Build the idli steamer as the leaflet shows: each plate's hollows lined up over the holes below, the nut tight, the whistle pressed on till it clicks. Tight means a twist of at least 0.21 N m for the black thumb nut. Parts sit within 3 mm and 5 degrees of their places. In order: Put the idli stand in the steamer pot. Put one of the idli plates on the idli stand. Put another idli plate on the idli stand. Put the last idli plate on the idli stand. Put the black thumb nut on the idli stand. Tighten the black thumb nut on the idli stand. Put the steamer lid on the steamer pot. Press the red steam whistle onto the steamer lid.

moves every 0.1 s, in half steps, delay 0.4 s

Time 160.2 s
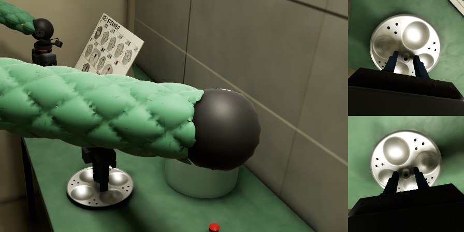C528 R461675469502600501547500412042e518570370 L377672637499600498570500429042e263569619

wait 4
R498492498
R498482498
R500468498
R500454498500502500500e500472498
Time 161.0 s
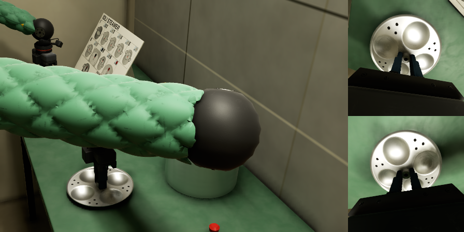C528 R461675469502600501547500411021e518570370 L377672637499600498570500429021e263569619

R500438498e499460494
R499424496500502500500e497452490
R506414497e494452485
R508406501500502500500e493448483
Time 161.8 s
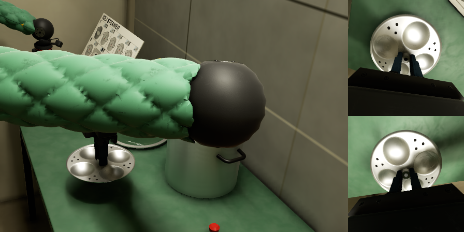C528 R462653469502600501545500411021e517558366 L377672637499600498570500429021e263569619

R538424511500504500500e490466489
R548438513500504500500e493474493
R559456518500504500500e498486498
R569470518500506500500e500494502
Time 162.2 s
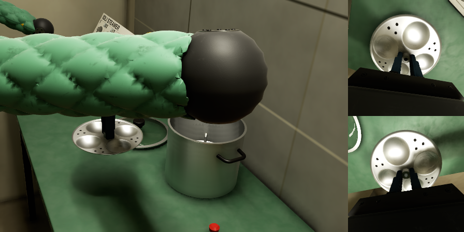C528 R467634471502600501542500409021e514546361 L377672637499600498570500429021e263569619

R580482523e503500508
R587492526502504500500e504504516
R591496525500504498500e507506519
R588494523500504498500e507506523
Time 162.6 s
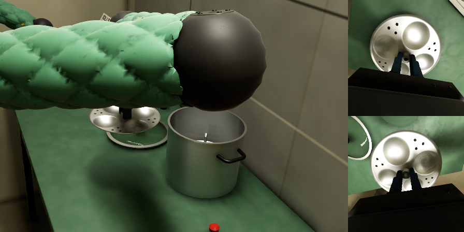C528 R478622475502600500539500408021e512540357 L377672637499600498570500429021e263569619

R589494525502504500500e508506525
R588496523502504498500e509506531
R590498523500506498500e511510533
R588498523e511512537
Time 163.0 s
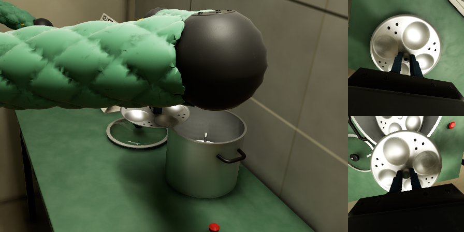C528 R497621481502600500536500407021e512540358 L377672637499600498570500429021e263569619

R578498521500504500500e510506539
R561500517
R540506510502502498500
R525514504
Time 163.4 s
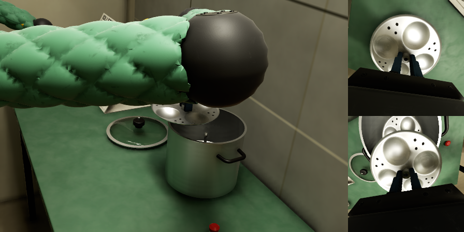C528 R517620487501600500533500405021e514541362 L377672637499600498570500429021e263569619

R514520502
R508522501
R504526497
R499530496
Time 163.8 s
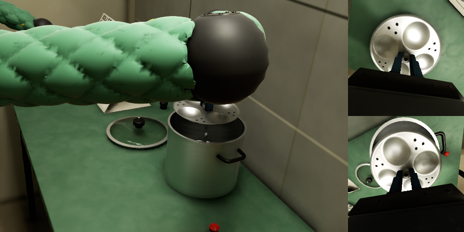C528 R529622491502600500531500405021e515543367 L377672637499600498570500429021e263569619

R497534496
R498530498
R500524498
R500516498
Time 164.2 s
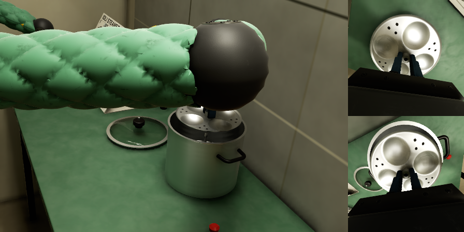C528 R531627491502600501531500405021e516546369 L377672637499600498570500429021e263569619

hold
hold
R499496496
hold
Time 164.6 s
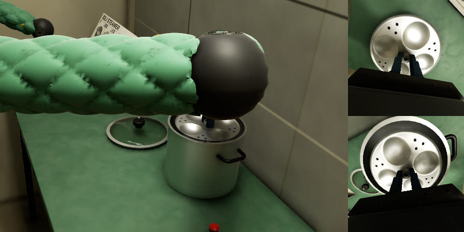C528 R531634491502600501531500405021e516549369 L377672637499600498570500429021e263569619

hold
R500500498e502498516
R500504498
R500506498
R500508498
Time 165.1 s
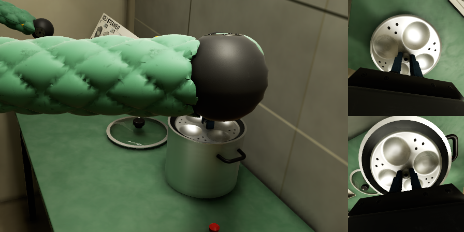C528 R531635491502600501531500405021e517550369 L377672637499600498570500429021e263569619

R497508496
R497508496
R498506498
R500506498
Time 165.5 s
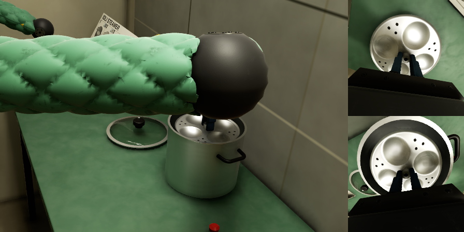C528 R531637491502600501531500405021e517549370 L377672637499600498570500429021e263569619

hold
hold
hold
R498504498
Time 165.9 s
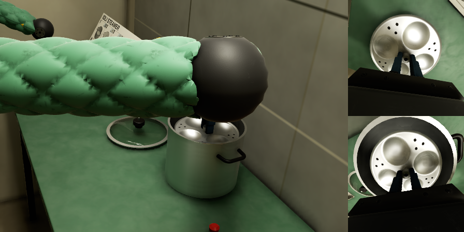C528 R531639491502600501531500405021e517551370 L377672637499600498570500429021e262569619

R498512498
R500518498
R499522496
R499526496
R499524496
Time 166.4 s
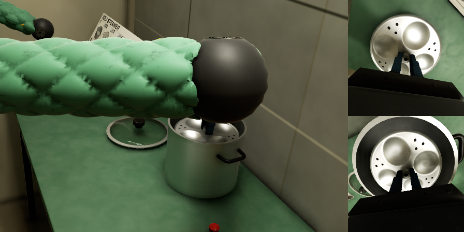C528 R531640491502600501531500405021e517551371 L377672637499600498570500429021e262569619

R497524496
R497524496
R500522498
R500514498
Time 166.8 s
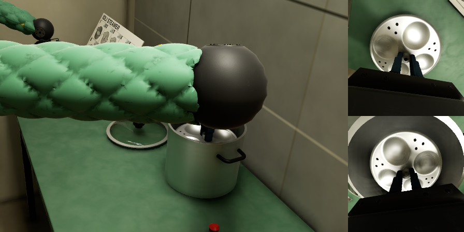C528 R531645491502600501531500405021e517554371 L377672637499600498570500429021e263569619

R500510498e503502520
R497506496e503500518
R498504498e502506516
R500504498e504514512
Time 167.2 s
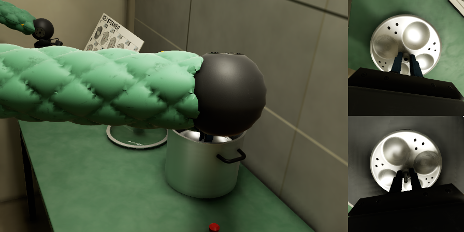C528 R531651491502600501531500405021e518557372 L377672637499600498570500429021e262569619

Re504512512 Le513504506
R501500496
hold
hold
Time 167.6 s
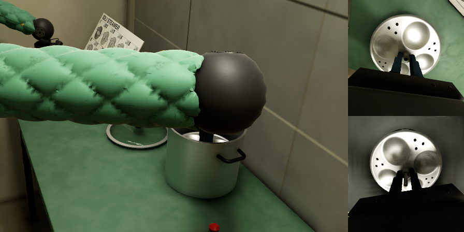C528 R531654491502600501531500405021e518557373 L377672637499600498570500429021e262570619

R498500498500500500521
hold
hold
hold
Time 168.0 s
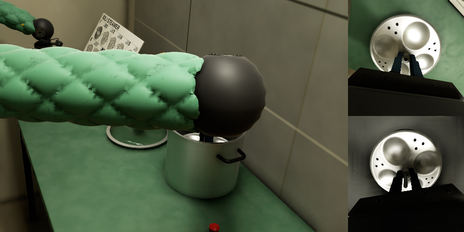C528 R531654491502600501531500405021e518558373 L377672637499600498570500429021e262569619

hold
hold
R499488496
R499478496
